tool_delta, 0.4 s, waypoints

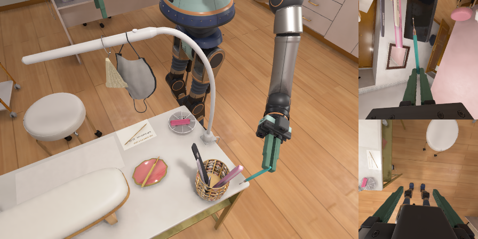R -312 427 875, 0 100 0, -49 0 87, 80. L 224 507 243, -36 0 -93, 88 34 -34, 7. Camera 793, 0 79 61, 100 0 0

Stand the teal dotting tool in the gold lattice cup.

R500500500 L490450516530489516493
